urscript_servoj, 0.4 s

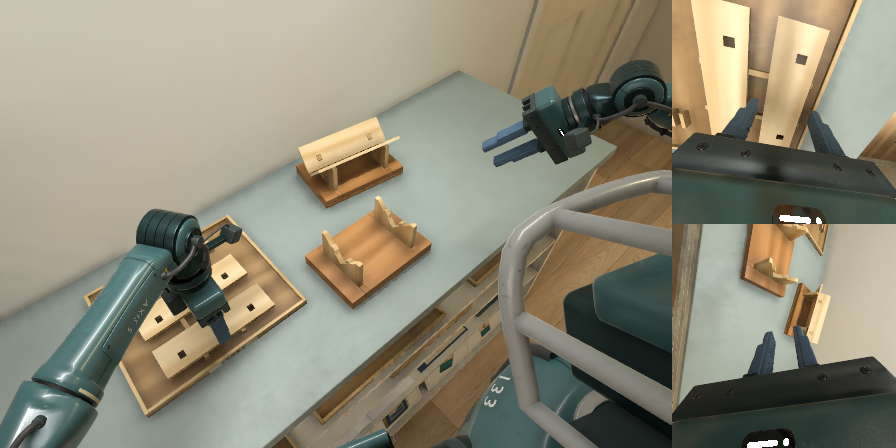R joints 116 66 -91 112 -65 60 -97, 471 -178 190, 43 61 -67, 39 55 74, 26. L joints 131 66 -124 106 -74 90 -36, 422 348 52, 0 0 -100, -94 -33 0, 69. Torso joints 255. Base. Camera 20 260 672, 63 -20 -75, -35 -94 -3
servoj([2.0282, 1.1525, -1.5822, 1.9479, -1.1429, 1.0459, -1.6925]) # right
rq_move(194) # right
servoj([2.2922, 1.1462, -2.1726, 1.8473, -1.2891, 1.5641, -0.6199]) # left
rq_move(95) # left
set_torso([0.255])
set_base([0.000, 0.000, 0.0000])

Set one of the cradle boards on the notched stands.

servoj([2.0289, 1.1520, -1.5818, 1.9472, -1.1423, 1.0468, -1.6923]) # right
servoj([2.2005, 1.1699, -2.1308, 1.8713, -1.3431, 1.5313, -0.5944]) # left
set_base([0.000, 0.000, 0.0001])
